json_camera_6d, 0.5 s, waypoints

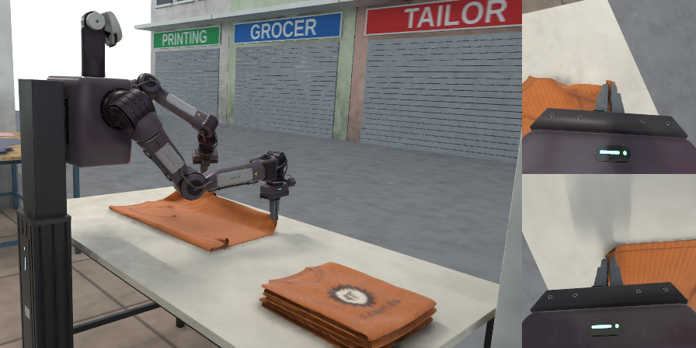R 49 155 1753, -1 98 21, -69 14 -71, 4. L -264 -10 2150, -17 70 70, 96 -5 28, 4. Base. Camera 524, 5 -98 -18
{"right": {"position": [0.049, 0.155, 1.753], "rotation": [0.724, 0.152, -0.673, -0.690, 0.141, -0.710], "gripper": 0.004}, "left": {"position": [-0.264, -0.010, 2.150], "rotation": [-0.232, -0.714, 0.661, 0.958, -0.051, 0.281], "gripper": 0.004}, "base": [0.000, 0.000, 0.000]}

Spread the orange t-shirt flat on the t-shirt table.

{"right": {"position": [0.057, 0.169, 1.766], "rotation": [0.724, 0.152, -0.673, -0.689, 0.110, -0.716], "gripper": 0.000}, "left": {"position": [-0.244, 0.029, 2.181], "rotation": [-0.075, -0.683, 0.726, 0.993, 0.016, 0.118], "gripper": 0.006}, "base": [0.000, 0.000, 0.000]}
